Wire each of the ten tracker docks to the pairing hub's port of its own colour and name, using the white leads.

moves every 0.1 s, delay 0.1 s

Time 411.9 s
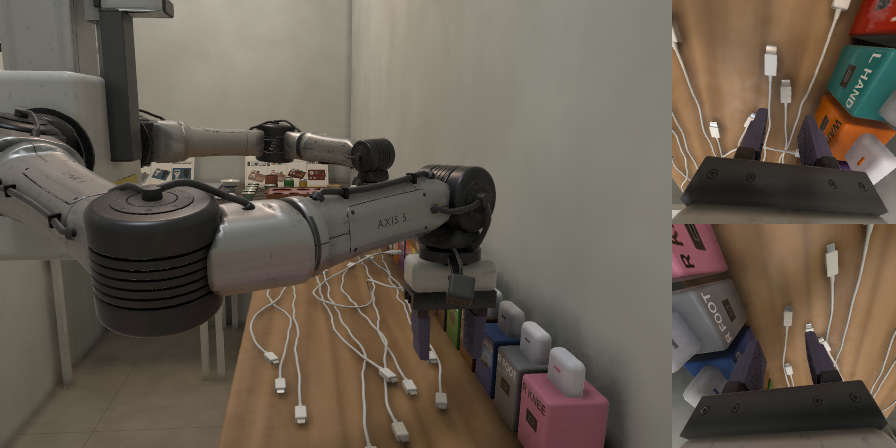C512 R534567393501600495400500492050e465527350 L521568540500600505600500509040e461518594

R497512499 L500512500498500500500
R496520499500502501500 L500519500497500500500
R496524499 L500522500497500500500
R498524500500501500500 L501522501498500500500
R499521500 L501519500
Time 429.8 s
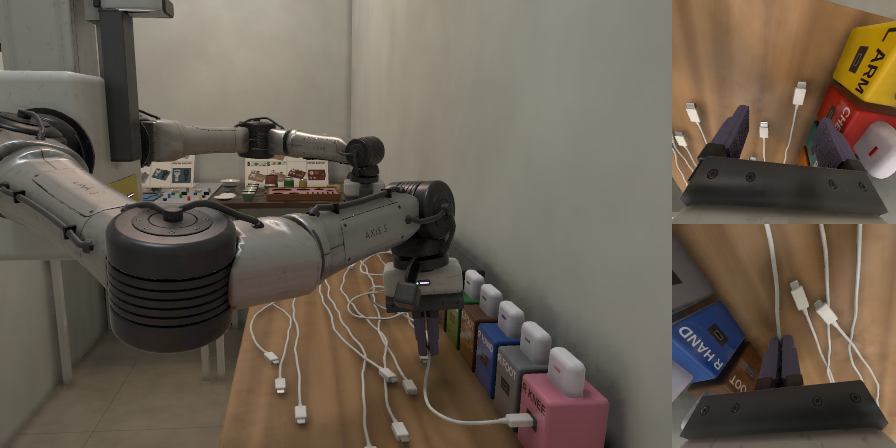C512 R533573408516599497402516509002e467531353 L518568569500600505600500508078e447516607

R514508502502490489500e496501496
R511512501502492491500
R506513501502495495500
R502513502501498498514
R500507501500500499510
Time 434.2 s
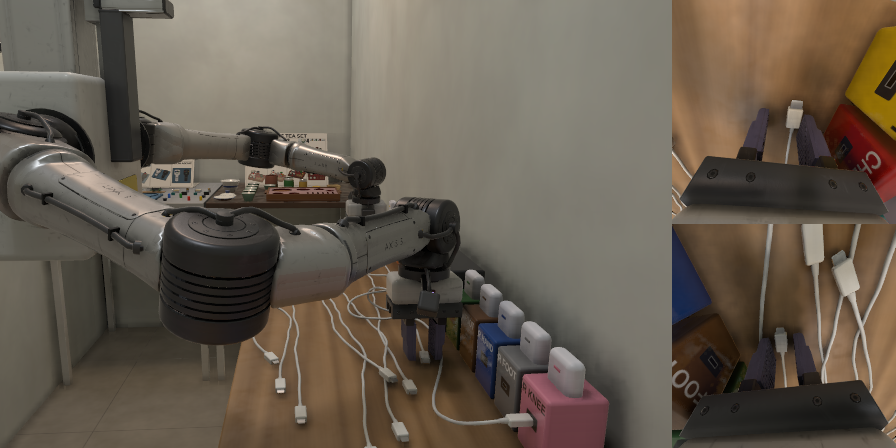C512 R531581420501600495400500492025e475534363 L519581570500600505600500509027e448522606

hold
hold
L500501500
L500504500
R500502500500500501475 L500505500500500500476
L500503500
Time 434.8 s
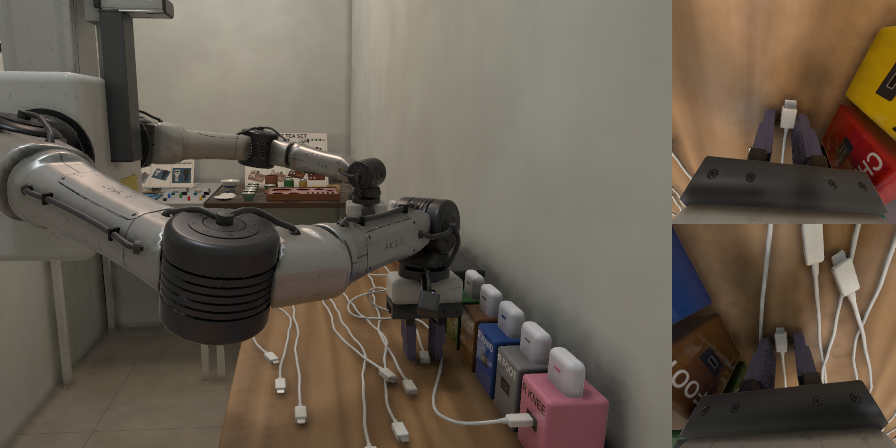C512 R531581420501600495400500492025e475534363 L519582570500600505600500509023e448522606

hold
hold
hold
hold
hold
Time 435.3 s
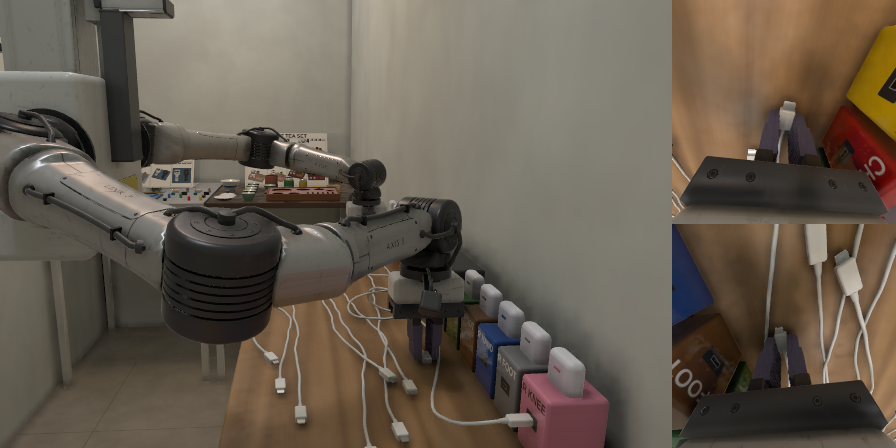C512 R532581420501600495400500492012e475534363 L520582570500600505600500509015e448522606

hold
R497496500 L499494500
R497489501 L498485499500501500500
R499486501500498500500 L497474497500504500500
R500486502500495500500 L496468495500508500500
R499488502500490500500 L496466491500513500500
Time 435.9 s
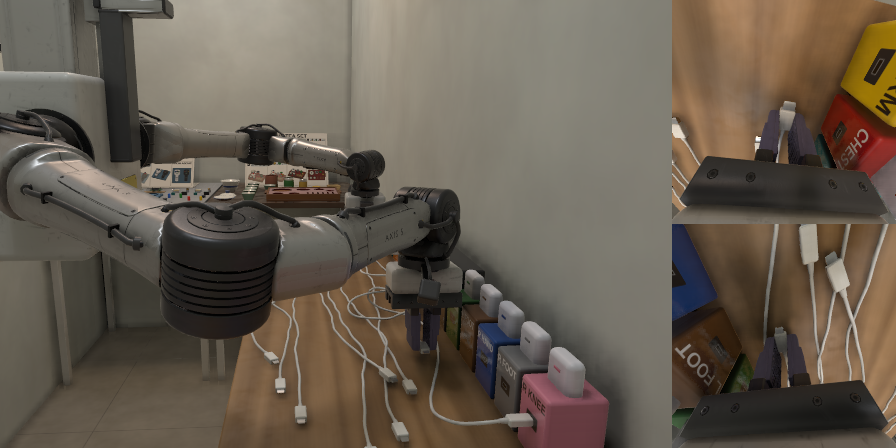C512 R531576420500600495401500489012e475532363 L518572569500600505600500503015e447519607

R498490501500485500500 L495471486500517500500
R498490501500482500500 L497479477500518500500
R499490501500481500500 L499487469500518500500
R499490501500480500500 L500494464500519501500
R499490501500480500500 L501498462500519500500
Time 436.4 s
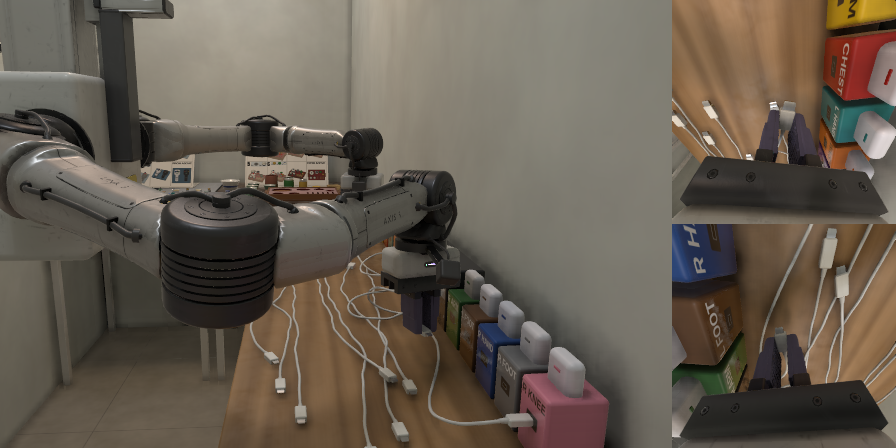C512 R530570421502600495409500458012e475529362 L517562556502600505596500471015e451515604

R498490501500481500500e500491498 L502500461500518500500
R498490502500481500500 L502500461500518500500
R499490502500480500500 L503500463500518500500
R498491503500480500500 L503500464500519500500
R497491504500481500500 L503500464500519500500
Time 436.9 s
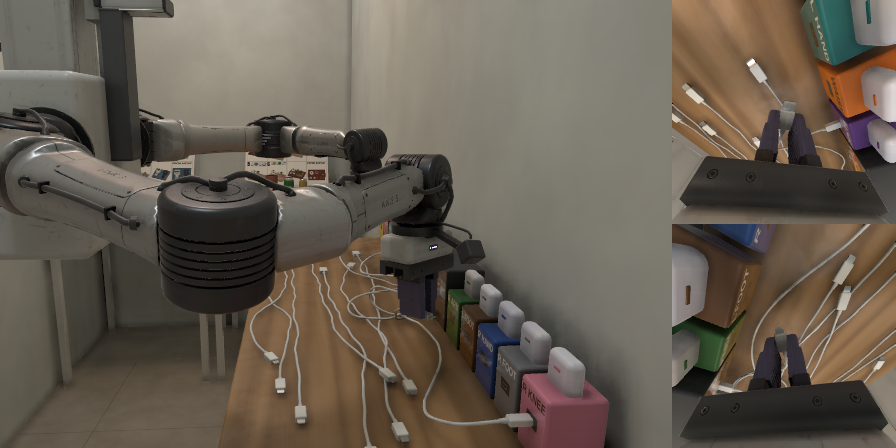C512 R529565422504600496430500428012e475526361 L519562536503600505580500440015e461515594

R498492504500481500500 L502500464499518500500e517497479
R498492505500480500500 L503501463499518500500
R498494507500480500500 L503501463500518500500
R499496509500480500500 L502500463500519500500
R500499509500480500500 L502500463500519500500
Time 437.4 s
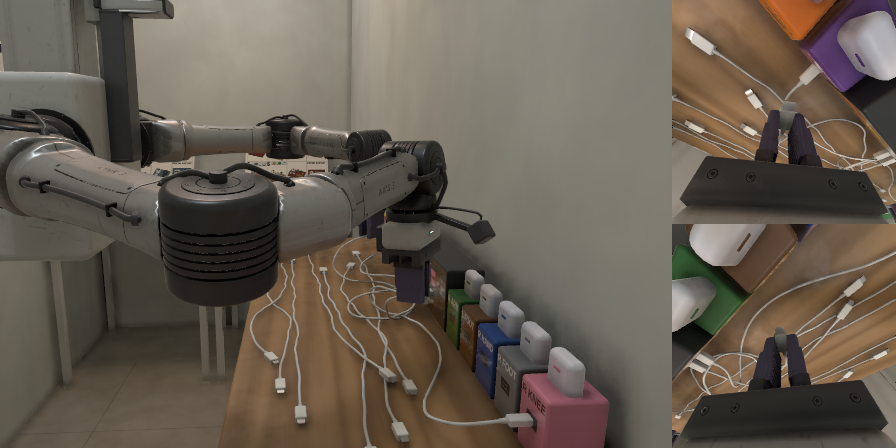C512 R528562426505600498461500408012e476525362 L520562516504600503555500417015e470515581

R501502508500481500500e503497504 L502500463500518500500
R502505507500481500500 L502500463500518499500
R504507506500481500500 L502500463500518499500
R505508505500481500500 L503502463500518500500
R505508503500484500500 L506507466500517500500
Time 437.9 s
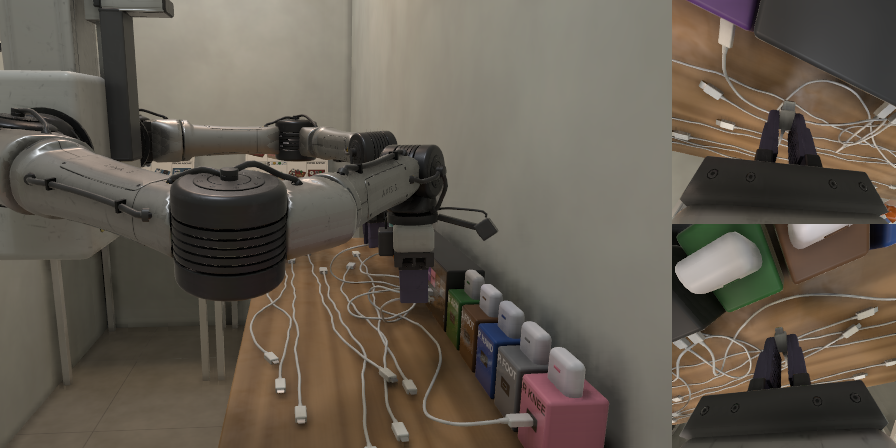C512 R529564429505600499496500400012e477525365 L521563496505600502524500403015e478515566

R506509502500488500500 L510513470499515500500
R507511502500493500500 L513518480499510500500
R508512502 L513520490500505500500
R507511502 L510515497
R505508501 L506509500
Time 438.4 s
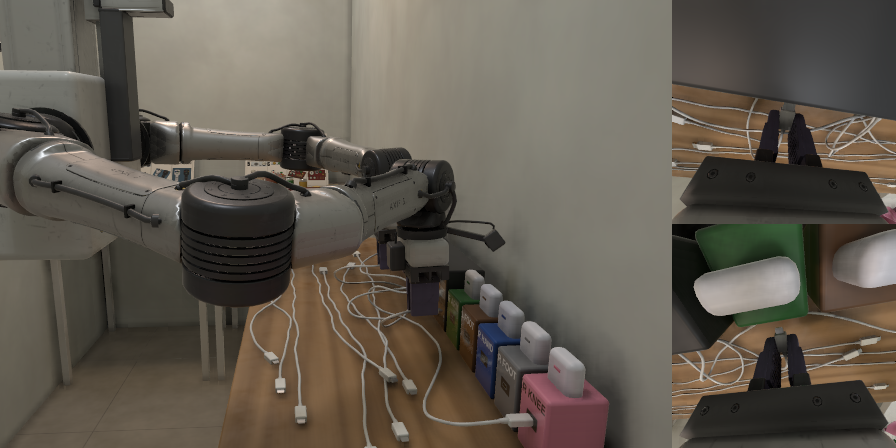C512 R533570430505600500507500400012e479527367 L527571487505600500508500400015e481519556

L502504501
hold
hold
R500500500
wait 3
R503500500 L504499500
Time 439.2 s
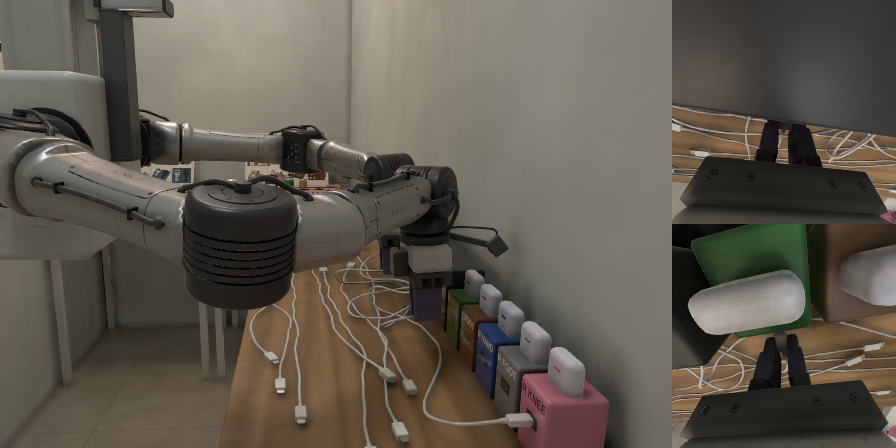C512 R534571430505600500507500400012e479528367 L528572487505600500509500400015e481520556

R506501501500499500500 L507499500
R507502501 L508501500
R507503500 L508503500
R505503500 L507504500
R505501500 L506502501
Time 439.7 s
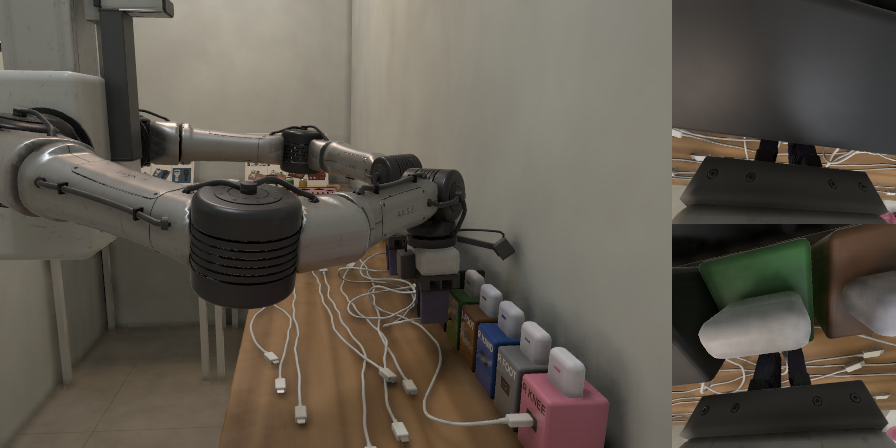C512 R537572430505600500508500400012e480528369 L531573487505600500509500400015e481520554

R506501500 L507499501
R508500501 L508498501
R509500501 L510498501500500499500
R511499501 L512497501
R511499500 L513497501
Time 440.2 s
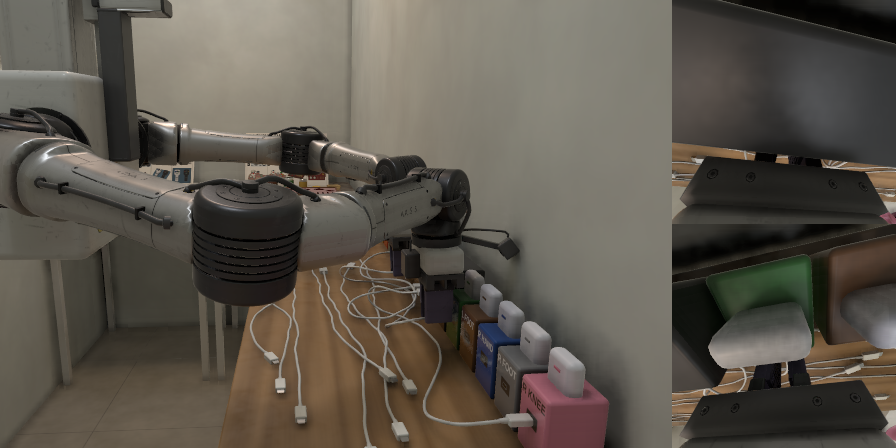C512 R538571431504600500508500400012e481528371 L533573487505600500508500400015e482520552

R511498500 L511497501
R512498500 L511496501
R511498500
R506500500 L506498500
R501501500 L501499500
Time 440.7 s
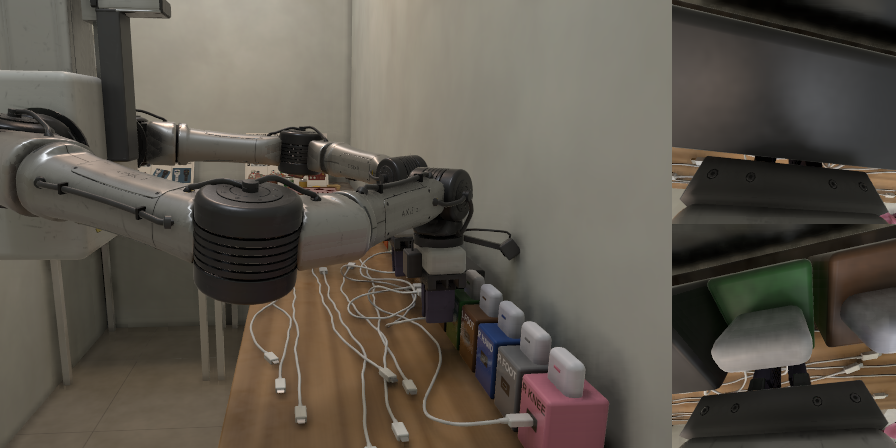C512 R538571431504600500508500400012e481528371 L534573487505600500508500400015e482520552

R500501500 L500499500
hold
hold
R500501500500500500514 L500499500500500500515
R500501500500500500508 L500499500500500500506
hold
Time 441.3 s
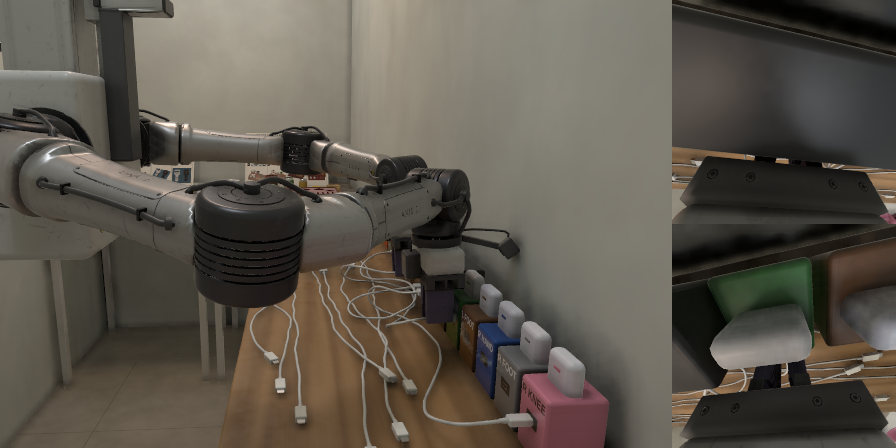C512 R538572431505600500508500400012e480528370 L534573487505600500508500400015e482520553

hold
hold
hold
hold
hold
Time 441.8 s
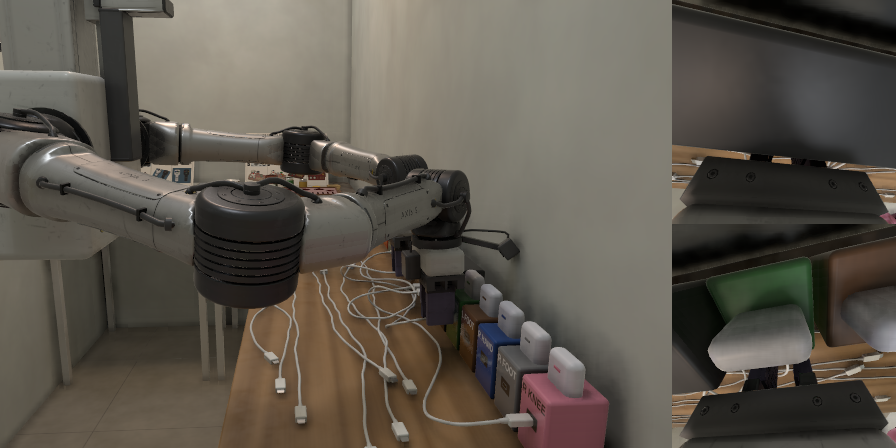C512 R538572431505600500508500400020e480528370 L534573487506600500508500400021e482520553

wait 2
R500499500
L500499500
R500497500 L500495500
R499496500 L499488499
R499494499500500500520 L496480501500498500519
R499492499e500493498 L492474505500496500500
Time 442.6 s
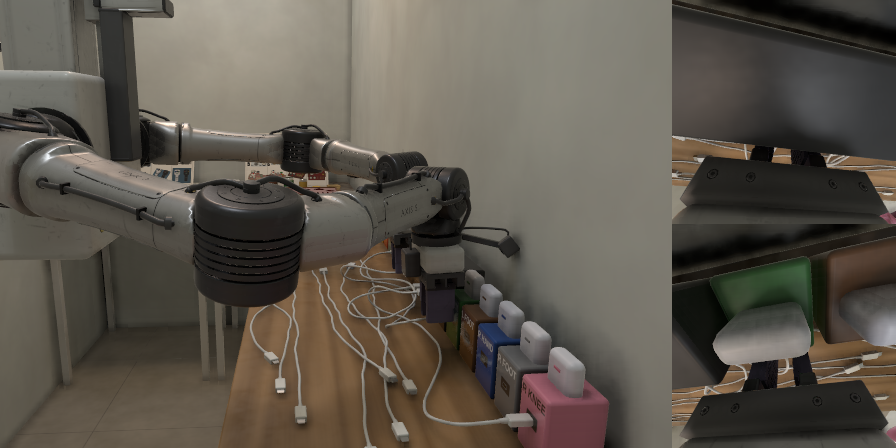C512 R538571431505600500508500400020e480528370 L533569487506600500509500400021e482518553

R498490499 L488474511500491500500
R497488499 L485479517500485500500
R497487498500503501500 L482487522500481501500
R496486497500507500500 L481492525500480501500
R494486495500511500500 L481496526500480500500
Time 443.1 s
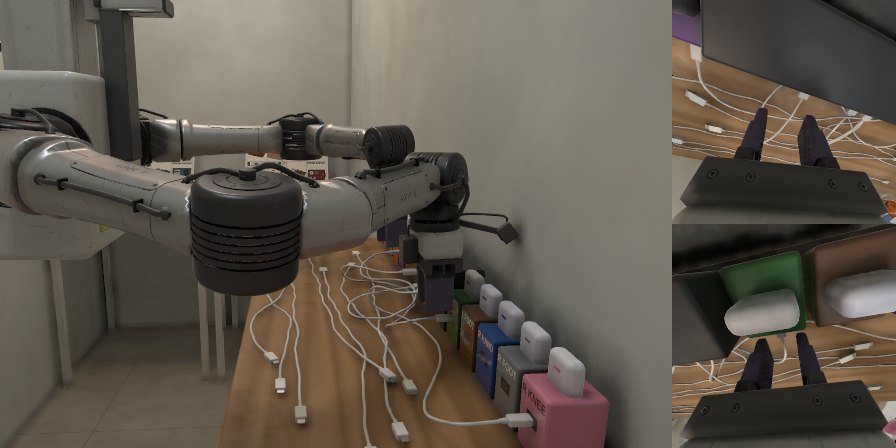C512 R537564430505600500505500400040e480524368 L526559495505600501532500405040e478513565

R491487492500515500500 L481498527500480500500
R488490489500518500500 L480500527500480501500
R486494485500519500500 L480500528500480501500
R485498483500519500500 L479499528500481500500
R484501482500519501500 L479499529500481500500
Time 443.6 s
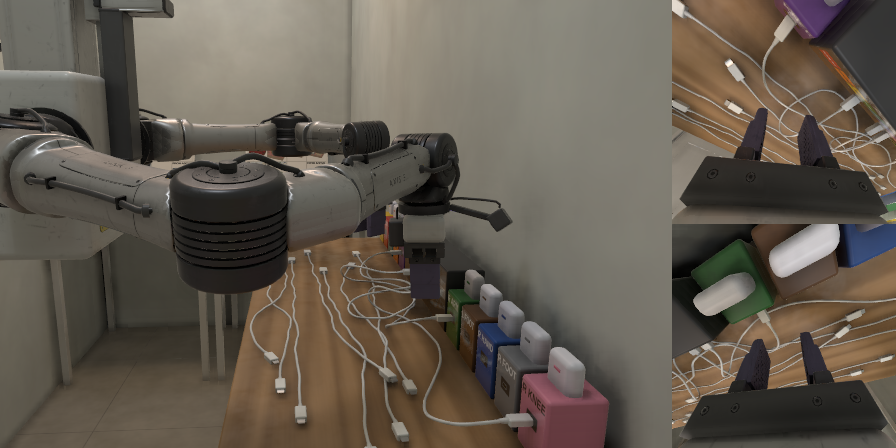C512 R531559424505600499475500403040e475523361 L515558510504600503564500423040e471513581

R485503482500518501500 L479500529500480501500
R486504483500518500500e487499484 L479501528500480501500
R487505485500518500500 L480501526500480501500
R488506485500519500500 L480501526500480501500
R489507486500519500500 L480501527501480500500
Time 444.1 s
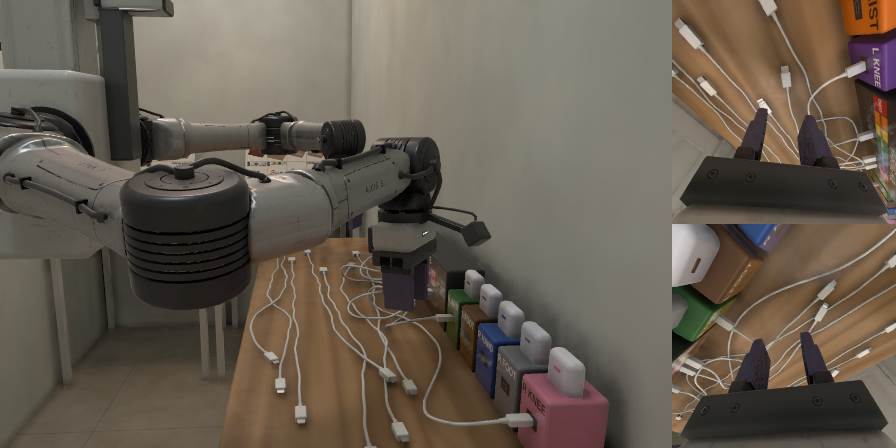C512 R523561415504600497444500417040e469524353 L504558525503600504588500452040e461513595

R490507488500518500500 L481502527501480500500
R491507490500518500500e495501495 L481504527500480501500e477499523
R492507492500518500500 L481505528500480501500
R494506493501516500500 L481508527500480500500
R495505494501513500500 L481512525500480500500
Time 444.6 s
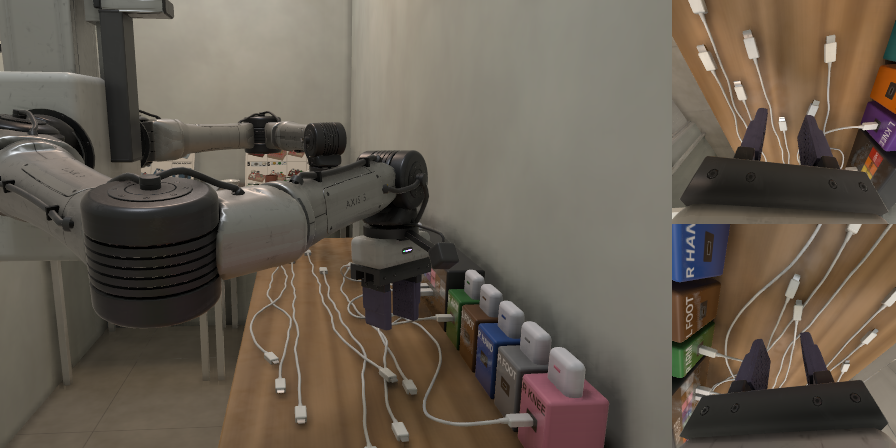C512 R519565409503600496420500440040e464525349 L493560539501600505599500487040e448514607

R496505495500508500500 L483515523500482500500
R497504496 L485515521500484500500
R499503497 L489513516500489500500
R499502498 L493509509500495501500
L497504504
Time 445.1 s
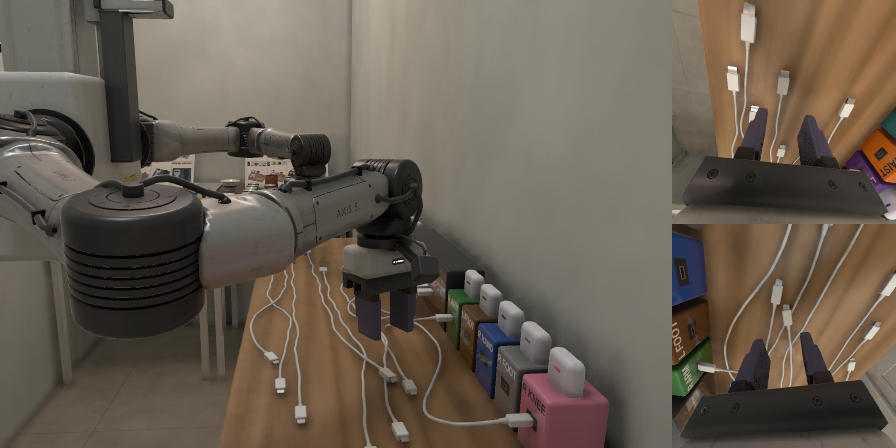C512 R517567407503600496414501448040e462526347 L485567550499600505599500515040e438517614

L500501501500500500500
hold
L500500500
hold
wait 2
R499505499501502501482 L500506501500500500485
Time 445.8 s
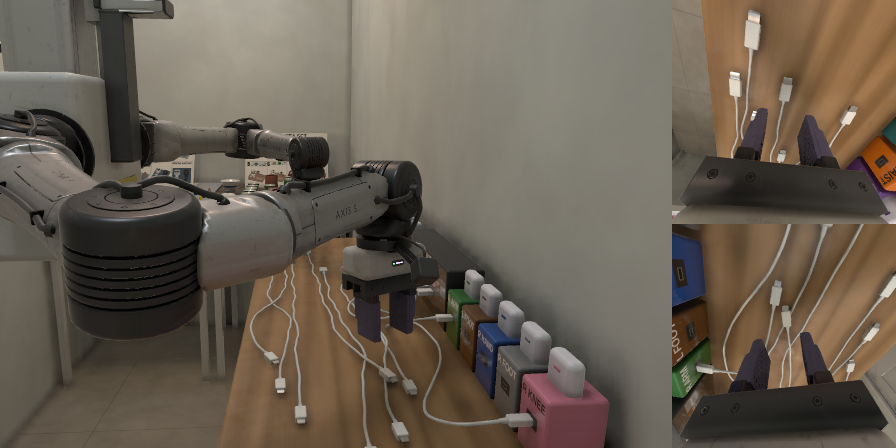C512 R517567407503600496414500448040e462526347 L485567550499600505599500515040e437517614

R498511498502504502500 L500514502
R497518497503504502500 L499521503500499500500
R498522498503504502500 L498524503
R499522499 L499524503
R501519500 L500520502
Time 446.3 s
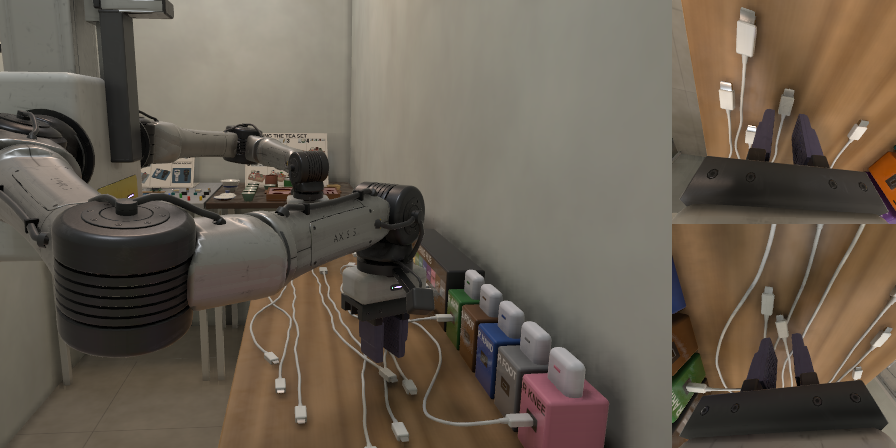C512 R516576406499600500411499454022e461530346 L485578552499600505599500516025e436521614

R501513499 L501514501e501502499
R500508499 L500509500
hold
hold
hold
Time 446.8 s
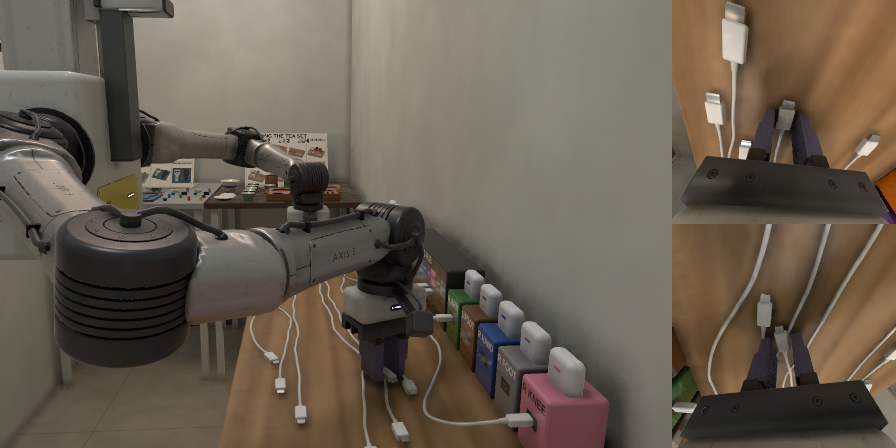C512 R516580406500600500411500454022e460531346 L485582552499600505599500516025e436522614

R500500500500501500478 L500501500501500500475
hold
L500501500500500500500
hold
hold
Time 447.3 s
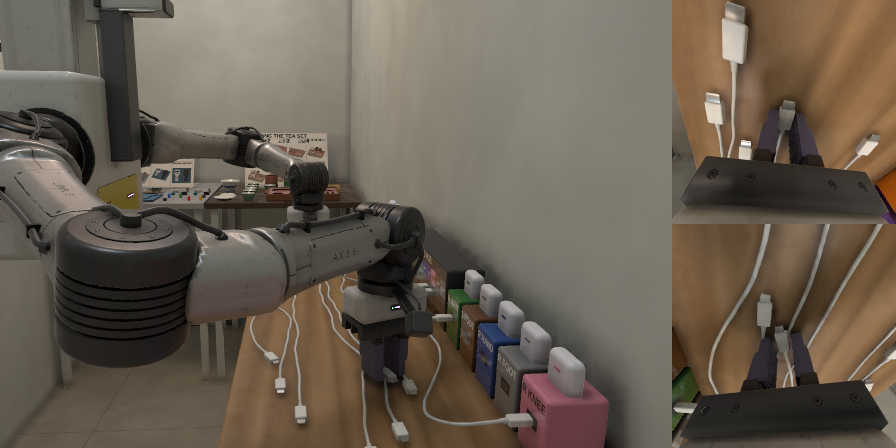C512 R516580406500600500411500455013e460531346 L485582552499600505599500516015e437522614

hold
hold
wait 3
R500497500 L500493499
R499494500 L500485499
R500492500 L500474498500504500500
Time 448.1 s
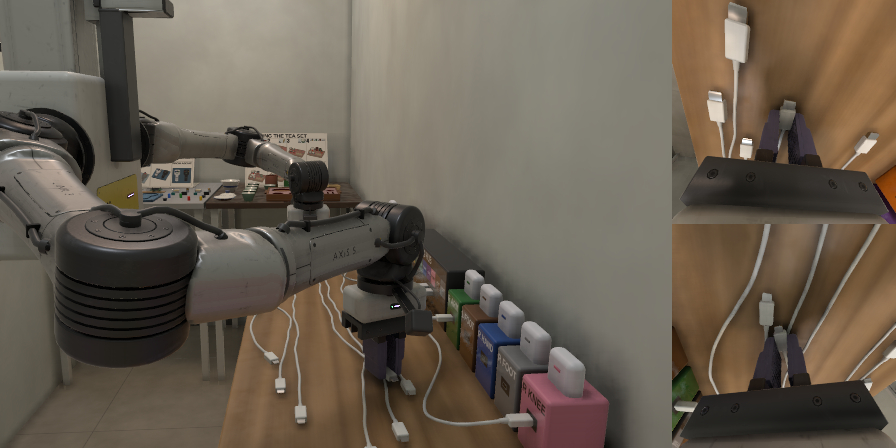C512 R516579406500600500411500455012e460531346 L485579552499600505599500516015e437521614

R500491501500499500500 L501467495500509500500
R500489501500498500500 L504465486500514500500
R500487501500496500500 L508467476500517500500
R500485501500490500500 L513478464500519500500
R500483502500485500500 L517490457500519500500e539493471
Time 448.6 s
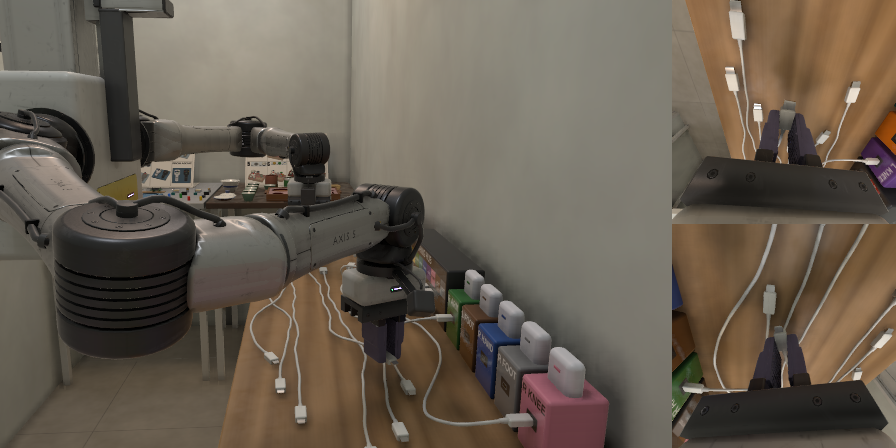C512 R516573407500600500415500448012e461528346 L488563542501600505599500490015e445515609

R499483502500482500500 L517498455500519500500
R499483502500480500500 L517499455500519500500
R501484503501480500500e503489501 L517500456500520500500
R503485504500480501500e505490503 L518500455500520500500
R507486505500481500500 L519499455499519500500
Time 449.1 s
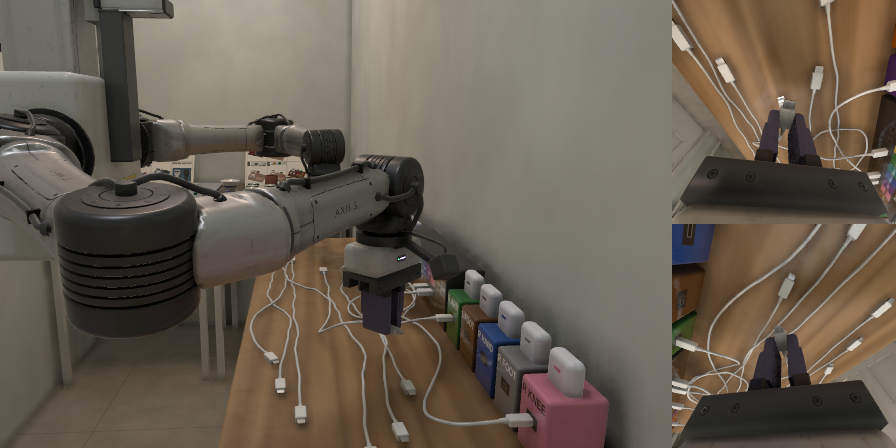C512 R516564408499600500438500421012e462524347 L498562518502600505589501455015e464514591

R509489506500481500500 L519499455499519499500
R512493507500480500500 L518499456500519499500
R514497506500480500500 L517499457500519500500
R515500505500480500500 L517499456500519500500
R514503505500480500500 L517499455500519499500
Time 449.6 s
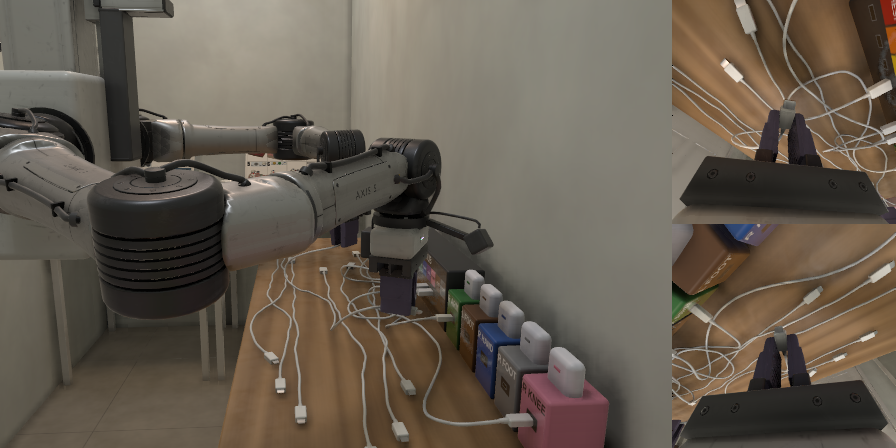C512 R523561411499600500471500404012e467523352 L507562494503600504569501427015e477514569

R514507504500481500500 L517500455500519499500
R514509503500481500500 L517501455499520500500
R514510503500482500500 L517501454499520500500
R513511503500484499500 L517500455500519499500
R511511502500490499500 L517500455500519499500
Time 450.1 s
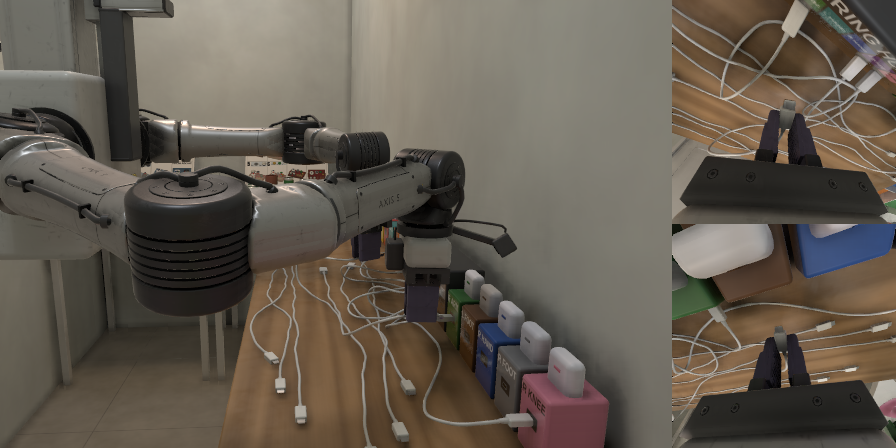C512 R530565413499600500504500400012e471525357 L517562470505600502538500408015e483515545

R508511501 L518502456500519500500
R507509501500499500500 L521508460499518500500
R506507501 L523515467499516499500
R504505501 L521519480500510499500
R502504501 L517520490500505499500
